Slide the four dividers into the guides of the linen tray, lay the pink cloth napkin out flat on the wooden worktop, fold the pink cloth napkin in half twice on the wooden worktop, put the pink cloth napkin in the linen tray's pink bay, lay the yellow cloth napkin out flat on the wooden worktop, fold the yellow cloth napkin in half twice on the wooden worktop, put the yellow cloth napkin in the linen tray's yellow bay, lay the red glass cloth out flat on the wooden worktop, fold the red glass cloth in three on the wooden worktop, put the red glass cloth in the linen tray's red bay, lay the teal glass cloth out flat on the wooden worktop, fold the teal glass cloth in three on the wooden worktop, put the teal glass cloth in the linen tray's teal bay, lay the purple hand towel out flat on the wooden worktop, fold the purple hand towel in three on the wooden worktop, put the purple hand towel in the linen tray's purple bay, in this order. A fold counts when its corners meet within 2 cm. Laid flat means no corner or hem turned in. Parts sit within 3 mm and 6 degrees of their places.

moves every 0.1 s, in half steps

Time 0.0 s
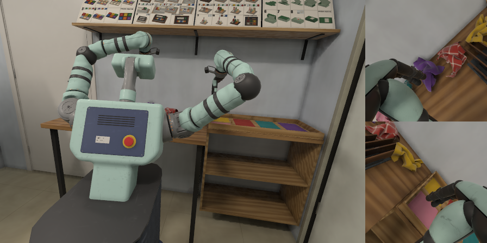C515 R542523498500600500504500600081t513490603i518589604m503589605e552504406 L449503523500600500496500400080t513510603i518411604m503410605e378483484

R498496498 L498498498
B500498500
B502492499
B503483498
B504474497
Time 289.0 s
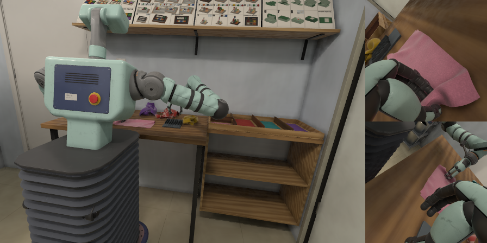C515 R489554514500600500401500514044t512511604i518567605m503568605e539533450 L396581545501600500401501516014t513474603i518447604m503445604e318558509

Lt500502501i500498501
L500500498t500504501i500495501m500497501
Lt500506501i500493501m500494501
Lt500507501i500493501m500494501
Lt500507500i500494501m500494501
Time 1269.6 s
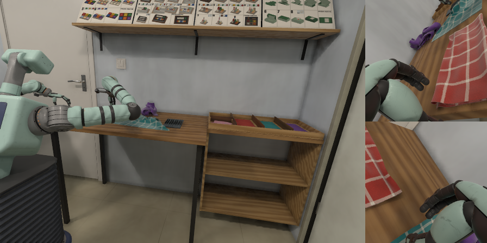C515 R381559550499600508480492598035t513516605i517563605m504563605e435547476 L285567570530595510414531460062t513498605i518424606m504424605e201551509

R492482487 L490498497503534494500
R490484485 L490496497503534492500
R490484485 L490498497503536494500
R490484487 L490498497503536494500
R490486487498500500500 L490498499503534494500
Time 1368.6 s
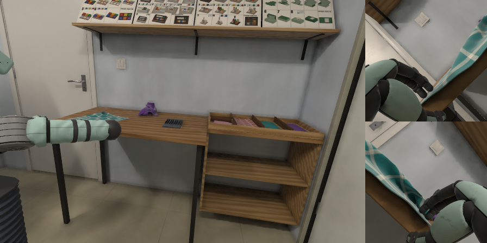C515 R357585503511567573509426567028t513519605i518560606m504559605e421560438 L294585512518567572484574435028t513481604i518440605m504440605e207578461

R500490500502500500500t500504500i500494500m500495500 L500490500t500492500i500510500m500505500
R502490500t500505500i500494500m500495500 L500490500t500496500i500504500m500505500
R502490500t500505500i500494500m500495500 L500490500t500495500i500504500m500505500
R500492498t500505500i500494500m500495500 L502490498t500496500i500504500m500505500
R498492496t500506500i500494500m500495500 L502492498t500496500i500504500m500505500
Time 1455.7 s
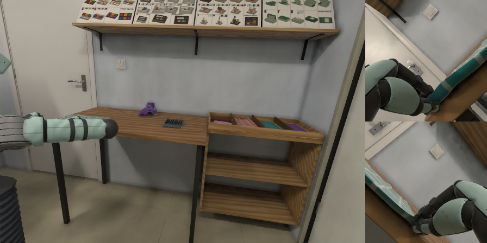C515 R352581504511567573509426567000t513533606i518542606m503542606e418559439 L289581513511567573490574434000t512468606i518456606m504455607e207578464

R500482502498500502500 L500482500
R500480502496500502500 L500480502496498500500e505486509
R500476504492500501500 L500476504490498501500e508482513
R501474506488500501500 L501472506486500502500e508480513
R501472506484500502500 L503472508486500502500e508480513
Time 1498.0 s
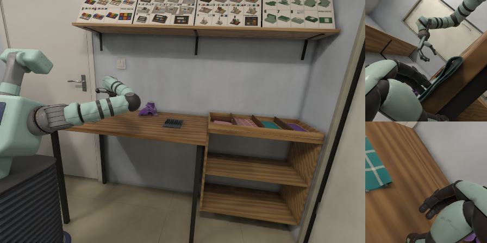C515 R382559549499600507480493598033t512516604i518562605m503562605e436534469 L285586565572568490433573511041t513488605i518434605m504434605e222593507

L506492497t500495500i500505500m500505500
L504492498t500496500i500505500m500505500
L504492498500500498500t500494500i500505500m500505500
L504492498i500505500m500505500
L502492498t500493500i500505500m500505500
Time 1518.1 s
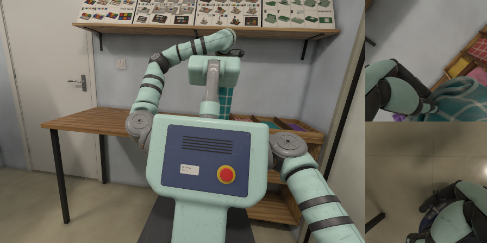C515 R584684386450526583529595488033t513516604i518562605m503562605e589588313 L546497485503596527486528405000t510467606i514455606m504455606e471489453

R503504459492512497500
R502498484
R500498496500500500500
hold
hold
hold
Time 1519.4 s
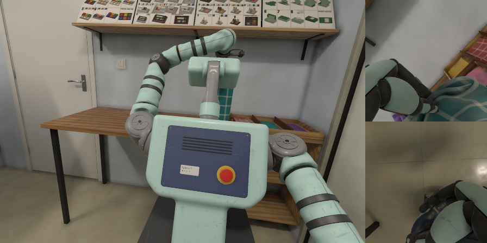C515 R585685379457531585529594481033t513516604i518562605m503562605e586586312 L546497485503596527486528405000t510467606i514455606m504455606e471489453

L499504490498498500500
L502510482496496500500e506500503
L505516473492494499500e512500503
L508522467490492499500e514496496
L510526467488490499500
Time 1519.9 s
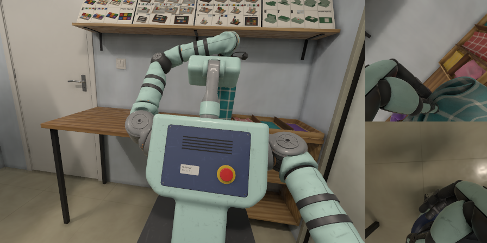C515 R585685379457531585529594481033t513516604i518562605m503562605e586586312 L548502479501598521491521403000t510467606i514455606m504455606e473488452

L510524469488490499500
L508524467488490501500
L506522465488492501500
L506522465490492499500
L506524465490490499500
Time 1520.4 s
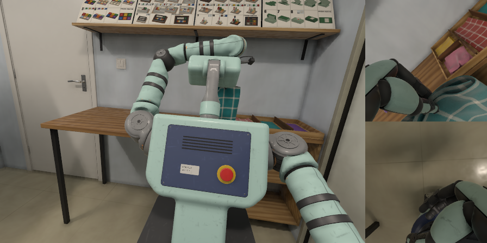C515 R585685379457531585529594481033t513516604i518562605m503562605e586586312 L550510470500599511500511401000t510467606i514455606m504455606e477485448

L506524465488490499500
L506522467488492499500
L505518473490494499500
L502512480494496501500
L499504488496496500500
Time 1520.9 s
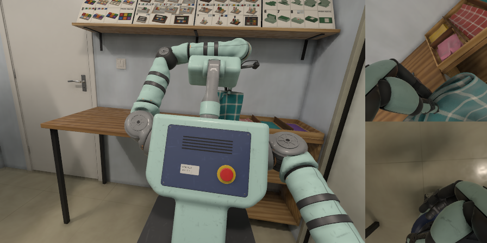C515 R585685379457531585529594481033t513516604i518562605m503562605e586586312 L552515463499600502506502400000t510467606i514455606m504455606e479483444

L499498494
hold
hold
hold
hold
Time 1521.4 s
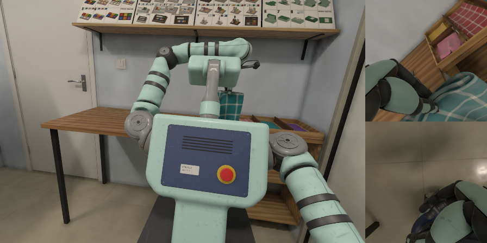C515 R585685379457531585529594481033t513516604i518562605m503562605e586586312 L552515462499600502507502400000t510467606i514455606m504455606e480483444

hold
hold
hold
B501499500
B504496498
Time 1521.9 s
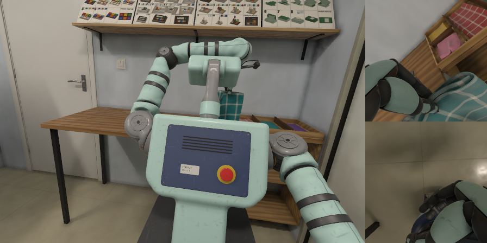C515 R585685379457531585529594481033t513516604i518562605m503562605e586586312 L552515462500600502507502400000t510467606i514455606m504455606e480483444

L498496498 B511489495
B519482491
B526475488
B532469485
B537464483
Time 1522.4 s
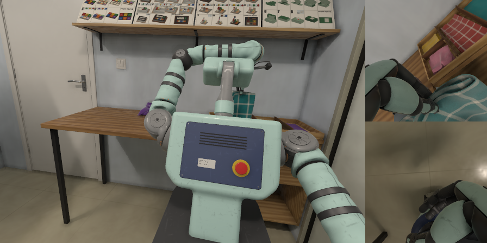C515 R601685388461531587528594479033t513516604i518562605m503562605e598586319 L572515472500600502503502400000t510467606i514455606m504455606e496483455

B542460480
B545457479
B547455478
B547453478
B547454478
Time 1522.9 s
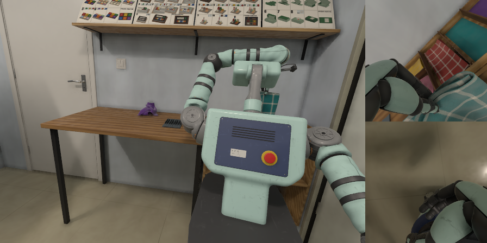C515 R632685401468531590526594477033t513516604i518562605m503562605e622586333 L610515488500600502494502400000t510467606i514455606m504455606e532483476

B545456478
B543458480
B539462482
L496496498 B534468484
B527474487
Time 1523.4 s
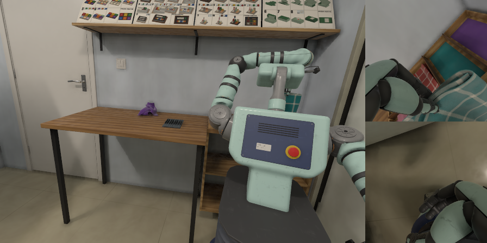C515 R659686411474531592524594475033t513516604i518562605m503562605e645586343 L643515499499600502487502401000t510467606i514455606m504455606e565483493

B521480490
B514487494
B506494497
hold
hold
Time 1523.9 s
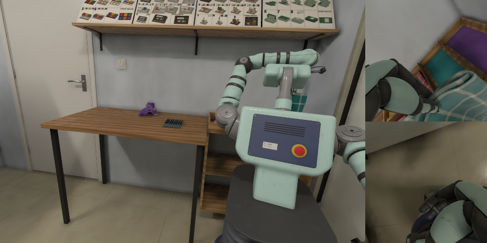C515 R665685412476531592524594475033t513516604i518562605m503562605e651586346 L650515500500600502486502401000t510467606i514455606m504455606e575483497

hold
hold
hold
hold
hold
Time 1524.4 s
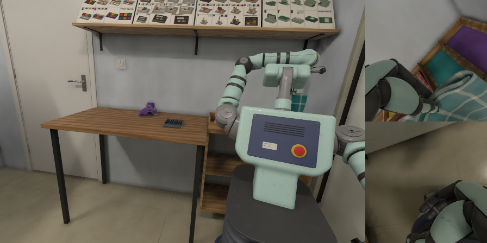C515 R665685412476531592524594475033t513516604i518562605m503562605e652586346 L650515500500600502486502401000t510467606i514455606m504455606e576483498

hold
hold
hold
hold
hold
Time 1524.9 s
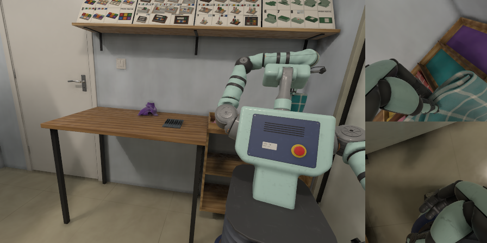C515 R665685412476531592524594475033t513516604i518562605m503562605e652586346 L650515500500600502486502401000t510467606i514455606m504455606e576483497

B503500500
B513502500
B528506500
B541508500
B550510501
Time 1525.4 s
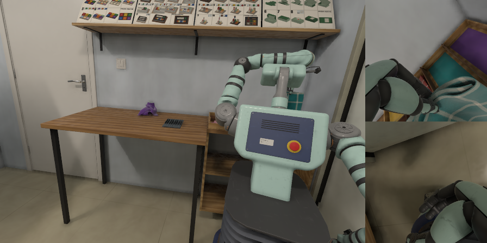C515 R667685426476531592524594475033t513516604i518562605m503562605e654586357 L652515514500600502486502401000t510467606i514455606m504455606e577483509

B554511501
B553510501
B547509500
B536507500
B522504500
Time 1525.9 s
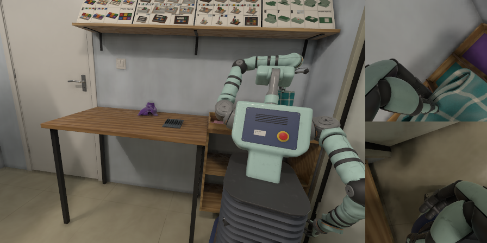C515 R671685450476531592524594475033t513516604i518562605m503562605e658586384 L657516539500600501486501401000t510467606i514455606m504455606e582483535

hold
hold
hold
hold
hold
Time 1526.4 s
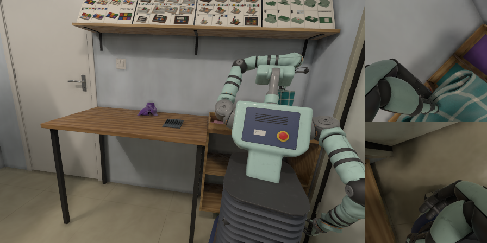C515 R671685452476531592524594475033t513516604i518562605m503562605e658586386 L657515540500600502486502401000t510467606i514455606m504455606e582483537

hold
hold
hold
hold
L498498500
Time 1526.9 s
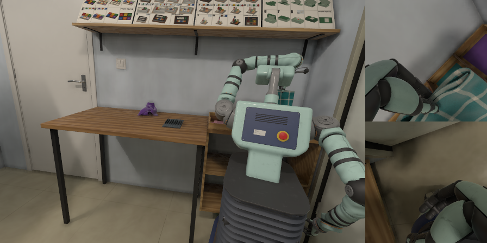C515 R671685452476531592524594475033t513516604i518562605m503562605e658586386 L657515540500600502486502401000t510467606i514455606m504455606e582483537

hold
L498498500
L499502506498500500500
L500510514496500500500e507520525
L502516520492500501500e510530537
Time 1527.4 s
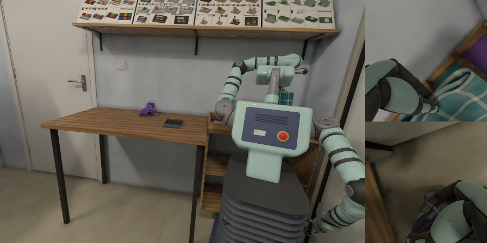C515 R671685452476531592524594475033t513516604i518562605m503562605e658586386 L657517542499600499486499401000t510467606i514455606m504455606e583485539

L503520524490500501500
L503522526490500501500
L503524524490500499500
L503524526490500501500
L503524528490500501500
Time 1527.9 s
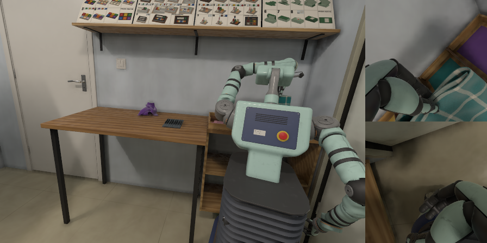C515 R671685452476531592524594475033t513516604i518562605m503562605e658586386 L659524549498600490486490401000t510468606i514455606m504455606e584491547

L503524528490502501500
L501522528490500501500
L501522528490500501500
L501524526490500501500
L499524526490500499500
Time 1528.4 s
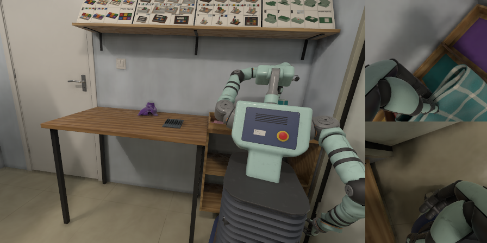C515 R671685452476531592524594475033t513516604i518562605m503562605e658586386 L660532557496598479486479403000t510468606i514455606m504455606e585498553

L499522526490500499500
L501522528492500501500e507534523
L501522528492500501500
L501524526490500501500
L501526526490500501500
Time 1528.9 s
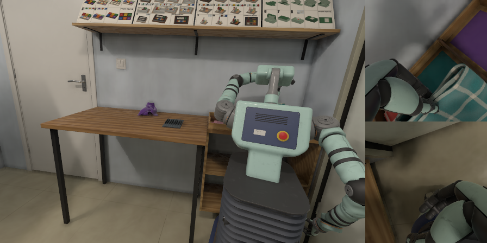C515 R671685452476531592524594475033t513516604i518562605m503562605e658586386 L661538564496596471486471405000t510468606i514455606m504455606e586506559

L499528524494500501500
L498528520496500500500
L500528518494500501500
L500528520494500501500
L501528522496500500500
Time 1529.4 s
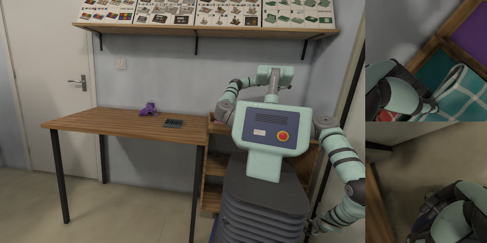C515 R671685452476531592524594475033t513516604i518562605m503562605e658586386 L662548571494593465486464408000t510468606i514455606m504455606e587513563

L500528520496500500500
L500526518494500501500
L498524516494500501500
L500520514
L499516510498500498500
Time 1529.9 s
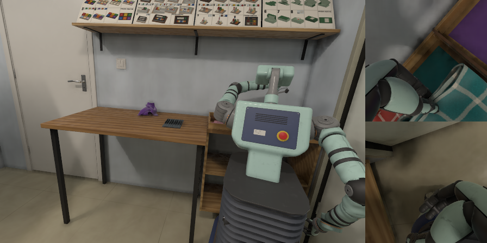C515 R671685452476531592524594475033t513516604i518562605m503562605e658586386 L662555576493592461487460409000t510468606i514456606m504455606e588519565

hold
hold
L498496498
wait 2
L498500502
L499506508
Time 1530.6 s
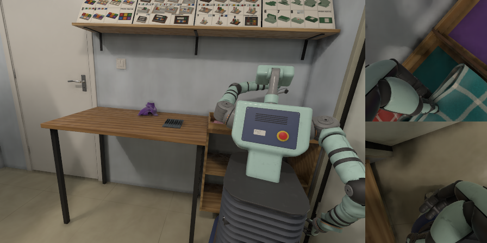C515 R671685452476531592524594475033t513516604i518562605m503562605e658586386 L663556576494592460487460409000t510468606i514456606m504455606e588520566

L499510512
L500510514
L498512516
L498514516
L498516516500500502500
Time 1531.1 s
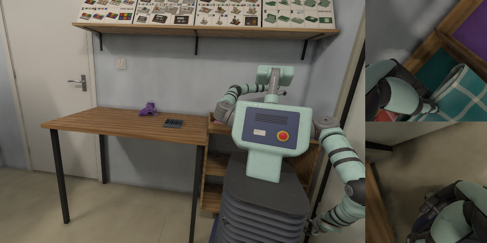C515 R671685452476531592524594475033t513516604i518562605m503562605e658586386 L663560581494591460487460410000t510468606i514456606m504455606e588523567

L498516516
L500516516
L500516516
L498516516502500498500
L498516516504500498500
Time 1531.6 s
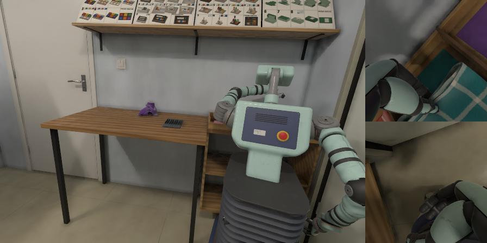C515 R671685452476531592524594475033t513516604i518562605m503562605e658586386 L663565585493591460487459410000t510468606i514456606m504455606e589527567

L500516518506500499500
L500514518508500499500
L500514518508500499500
L500514518508500499500
L500514516510500499500
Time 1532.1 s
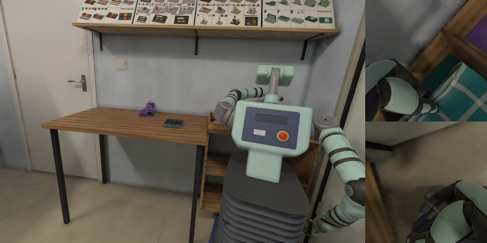C515 R671685452476531592524594475033t513516604i518562605m503562605e658586386 L664571591494594466486466407000t510468606i514456606m504455606e590531568

L500514514510500497500
L500514514512500497500
L500514514518500498500
L499510512518500498500
L499508510514500496500
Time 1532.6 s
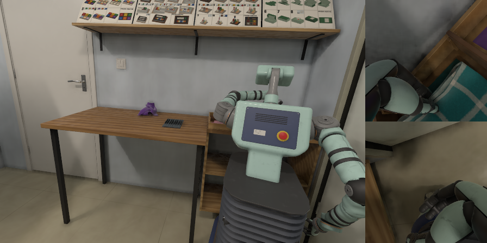C515 R671685452476531592524594475033t513516604i518562605m503562605e658586386 L665576596496598479486478403000t510468606i514455606m504455606e589533569

L499504506e500516502
Le504512502
L498498498
hold
hold
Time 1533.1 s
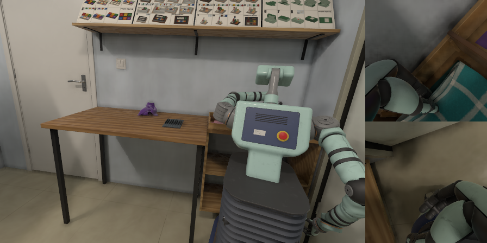C515 R671685452476531592524594475033t513516604i518562605m503562605e658586386 L665577597497598481486481403000t510468606i514455606m504455606e588535570

hold
L497496494t504479492
L495498493502500500500t504484494i503511496m500506497
L495498491t503497498i503501499m500498499
L496498486502500500500t502498499i502500499m500500499
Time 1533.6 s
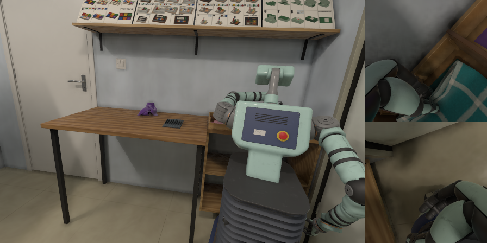C515 R671685452476531592524594475033t513516604i518562605m503562605e658586386 L665577596497598482486482403001t511468606i517456606m503455606e588535570

L494498485504500500500t502504499i501494499m500495499
L494498487t502500499i501497499m500499499
L495498489502500500500t502506499i501492499m500493500
L495498491504500500500t500510499i500490500m500490500
L495496495512500499500t500514500i500487500m500487500
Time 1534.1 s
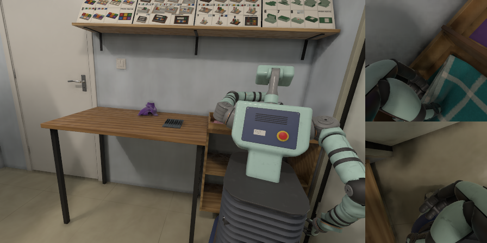C515 R671685452476531592524594475033t513516604i518562605m503562605e658586386 L664577593497599486485485402014t513474604i518447605m503447605e586534571

L498496496518500498500t499510500
L498496498520500498500
L498496500520500498500
L498494502518500496500
L498492502516500496500
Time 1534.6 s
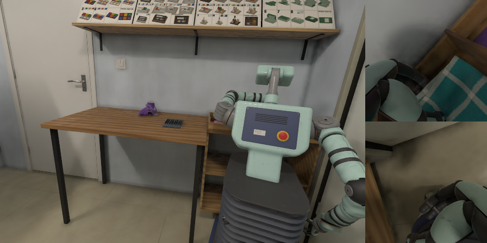C515 R671685452476531592524594475033t513516604i518562605m503562605e658586386 L664577593500600503485503401033t512483604i518438605m503438605e585533571

L498490502512500499500
L498486500508500499500
L498484500508500499500
L498484500508500499500
L498488498506500499500
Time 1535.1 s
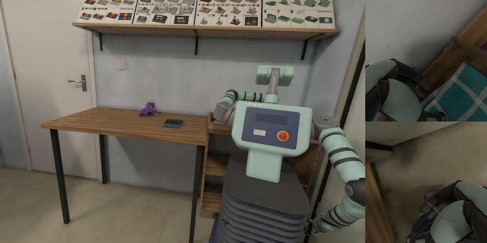C515 R671685452476531592524594475033t513516604i518562605m503562605e658586386 L664574594501599513485513402033t512483604i518438605m503438605e585531571

L498490498504500500500
L498492500
hold
L498496498
hold
L498494498
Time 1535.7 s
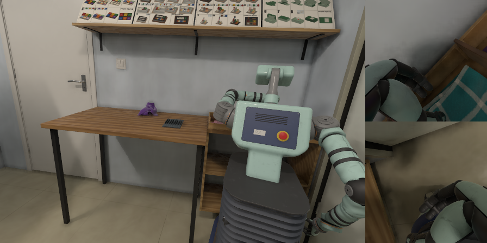C515 R671685452476531592524594475033t513516604i518562605m503562605e658586386 L664573595501599514485514402033t512483604i518438605m503438605e585531570

L497484494
L495470493
L493462491
L489458489500500498500
L484454486500502498500
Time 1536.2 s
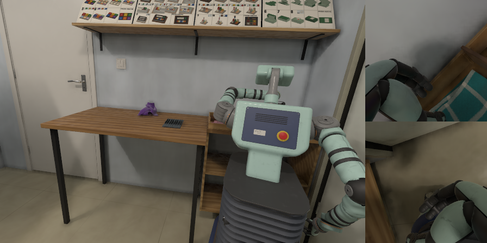C515 R671685452476531592524594475033t513516604i518562605m503562605e658586386 L663566593502599514485514402033t512483604i518438605m503438605e583526570

L480454480500504500500
L475458475500506500500
L470462471500508500500
L468464470500510500500
L468466470500510500500
